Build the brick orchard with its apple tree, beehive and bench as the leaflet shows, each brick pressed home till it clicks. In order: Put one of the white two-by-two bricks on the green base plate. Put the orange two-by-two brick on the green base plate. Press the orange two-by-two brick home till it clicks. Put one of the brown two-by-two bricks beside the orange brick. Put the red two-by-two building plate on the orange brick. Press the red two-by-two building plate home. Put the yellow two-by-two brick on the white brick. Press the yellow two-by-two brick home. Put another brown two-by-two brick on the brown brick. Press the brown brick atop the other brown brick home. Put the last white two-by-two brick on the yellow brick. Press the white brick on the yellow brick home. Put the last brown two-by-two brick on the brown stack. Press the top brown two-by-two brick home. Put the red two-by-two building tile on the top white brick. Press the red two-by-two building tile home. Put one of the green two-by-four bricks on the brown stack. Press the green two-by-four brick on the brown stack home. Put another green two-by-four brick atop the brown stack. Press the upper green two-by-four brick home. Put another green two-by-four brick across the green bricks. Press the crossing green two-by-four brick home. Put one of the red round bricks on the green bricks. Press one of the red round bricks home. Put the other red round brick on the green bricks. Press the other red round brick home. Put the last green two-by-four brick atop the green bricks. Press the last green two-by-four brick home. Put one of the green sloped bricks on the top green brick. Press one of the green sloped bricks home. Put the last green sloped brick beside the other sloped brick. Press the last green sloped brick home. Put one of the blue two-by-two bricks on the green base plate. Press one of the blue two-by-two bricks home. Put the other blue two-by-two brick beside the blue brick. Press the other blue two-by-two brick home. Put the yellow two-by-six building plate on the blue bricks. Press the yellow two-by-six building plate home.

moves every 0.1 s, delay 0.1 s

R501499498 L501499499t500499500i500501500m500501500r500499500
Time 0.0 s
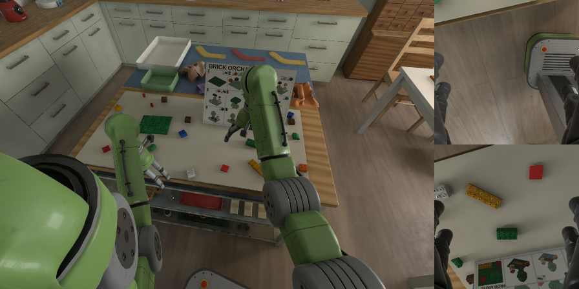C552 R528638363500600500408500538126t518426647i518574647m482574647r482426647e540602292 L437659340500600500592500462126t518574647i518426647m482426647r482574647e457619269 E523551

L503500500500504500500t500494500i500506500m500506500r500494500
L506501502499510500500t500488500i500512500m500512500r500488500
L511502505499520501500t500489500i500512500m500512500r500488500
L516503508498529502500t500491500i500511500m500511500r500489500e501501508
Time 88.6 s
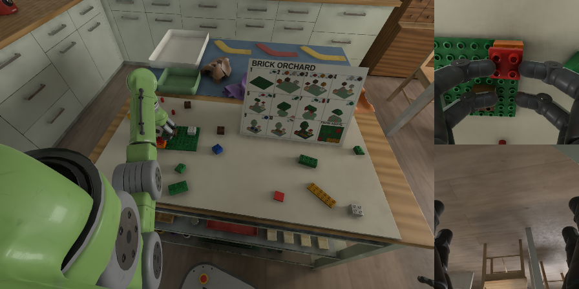C552 R649672241520598494528500596126t518426647i518574647m482574647r482426647e567638226 L444651378503600498400503508021t518518630i518482630m482483630r482517630e454606304 E524552

L497501499499500497500
L499501499
L500502499
L500502499
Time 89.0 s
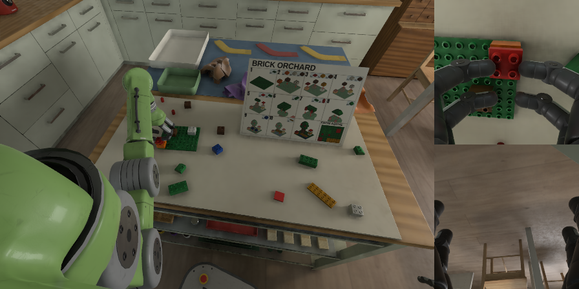C552 R649672241520598494528500596126t518426647i518574647m482574647r482426647e567638226 L444652377506600497400507507021t518518630i518482630m482483630r482517630e453605305 E524552

L500502499
hold
hold
hold
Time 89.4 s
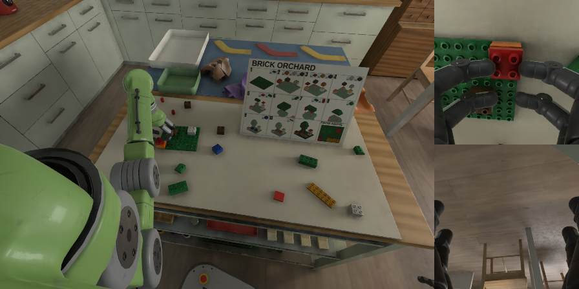C552 R649672241520598494528500596126t518426647i518574647m482574647r482426647e567638226 L444653377506600497400507507021t518518630i518482630m482483630r482517630e453605305 E524552

L500498499
L500497499
hold
L500499499
L500501499
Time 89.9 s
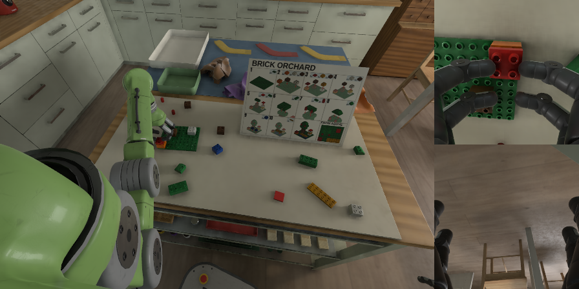C552 R649672241520598494528500596126t518426647i518574647m482574647r482426647e567638226 L444652377506600497400507507021t518518630i518482630m482483630r482517630e453605305 E524552

hold
L500501499
L500500499501499500500
hold
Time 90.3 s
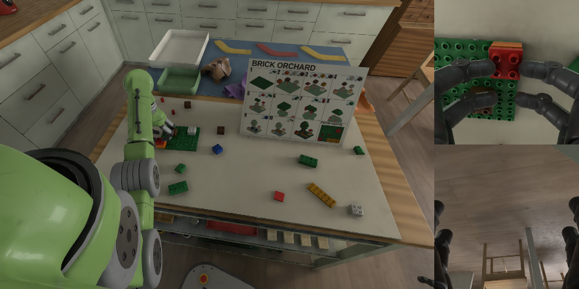C552 R649672241520598494528500596126t518426647i518574647m482574647r482426647e567638226 L444653377506600497400506507021t518518630i518482630m482483630r482517630e453605304 E524552

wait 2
Li500501500
Lt500501500i500499500m500499500r500501500
Lt500502500i500498500m500498500r500502500
Lt500503500i500497500m500497500r500503500
Lt500503500i500497500m500497500r500503500
Lt500506501i500494500m500494500r500506500
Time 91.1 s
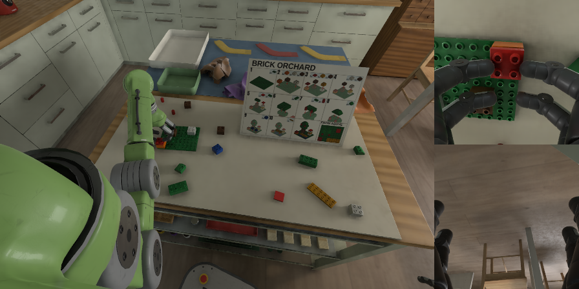C552 R649672241520598494528500596126t518426647i518574647m482574647r482426647e567638226 L444653377506600498400506507024t518520630i518480630m482482630r482518630e453605304 E524552

Lt500511501i500492500m500491501r500509501
Lt500512501m500492501r500508501
Lt500510501
Lr500503500
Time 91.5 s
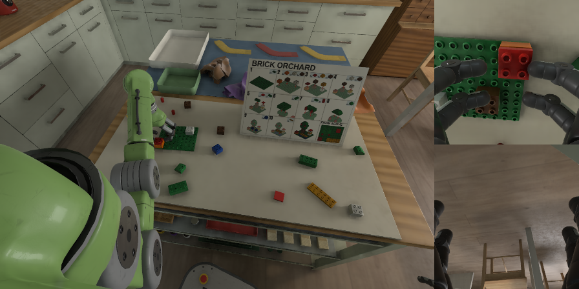C552 R649672241520598494528500596126t518426647i518574647m482574647r482426647e567638226 L444653377506600498400506507042t518530630i518472630m482473631r482527631e453605304 E524552

hold
Lm500499500
L499498499t501500500
L499496499t500499500
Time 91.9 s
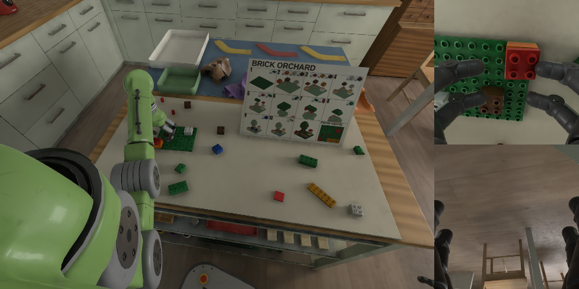C552 R649672241520598494528500596126t518426647i518574647m482574647r482426647e567638226 L444653377506600498400506506047t518534631i518471630m482472631r482529630e453605304 E524552

Lt500498500
L500498499t500497500
Lt500497500
Lt500497500
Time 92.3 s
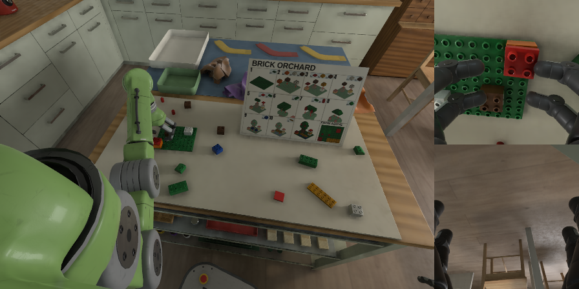C552 R649672241520598494528500596126t518426647i518574647m482574647r482426647e567638226 L444652377506600498400506506045t519532631i518471630m482471631r482529630e453605304 E524552

Lt500497500
hold
hold
Lt500499499
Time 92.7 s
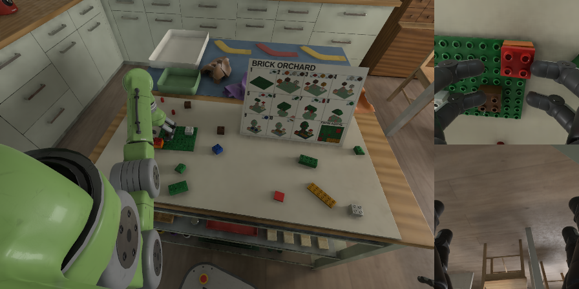C552 R649672241520598494528500596126t518426647i518574647m482574647r482426647e567638226 L444652377506600498400506507042t519529631i518471630m482471631r482529630e453605304 E524552

L500500499501500500500
L500502499504500500500
L500503498508500500500
L499504497509500499500
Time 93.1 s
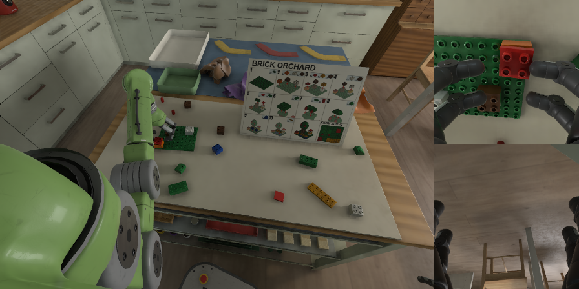C552 R649672241520598494528500596126t518426647i518574647m482574647r482426647e567638226 L444653377506600502400506507041t519528630i518471630m482471631r482529630e453608301 E524552

L499503498509498499500
L498503500507491500500t500501502
L498503502505485500500t499502502
L498504503503481500500t499503503
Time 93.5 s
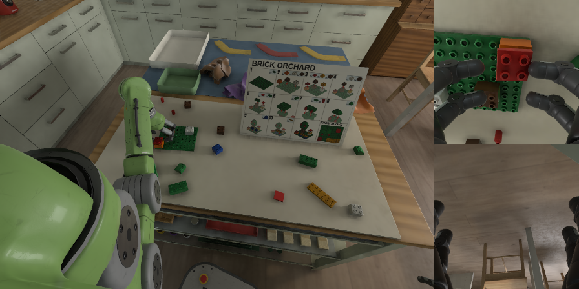C552 R649672241520598495528500596126t518426647i518574647m482574647r482426647e567638227 L443653378505599514400505499040t519527628i518471630m482471631r482529630e454612297 E524552

L497504504501481499500
L496503504501481499500
L495499503501481500500t501500500
L495498501501481500500
